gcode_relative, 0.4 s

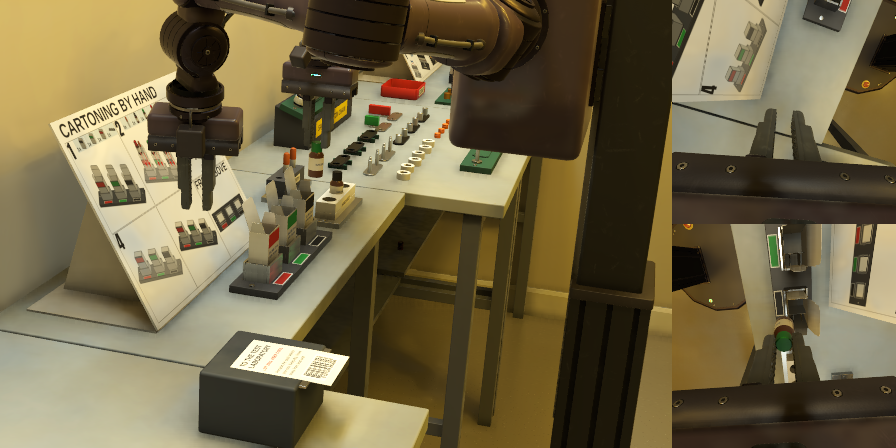R 367 -81 181, 0 -1 -100, 100 0 0, 16. L 411 299 185, 4 -17 -98, -97 -23 0, 15. Base. Camera -101 1540 612, 24 -92 -32, -96 -27 6

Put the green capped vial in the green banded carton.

T1 G91 G1 X15.9 Y78.0 Z-7.3 A0.0 B0.0 C0.0 S11.9
T2 G91 G1 X-0.1 Y0.4 Z-0.1
